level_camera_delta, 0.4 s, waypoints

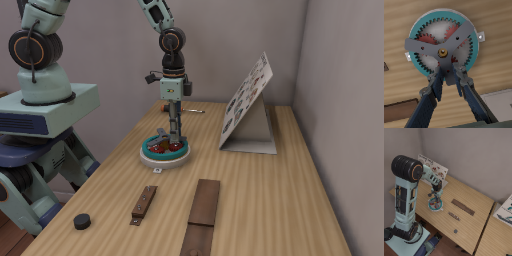R -54 379 790, 0 100 0, 17 0 98, 21. Base. Camera 466, 0 42 91, 100 1 0

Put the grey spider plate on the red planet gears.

R500503501501499500494 B500500500
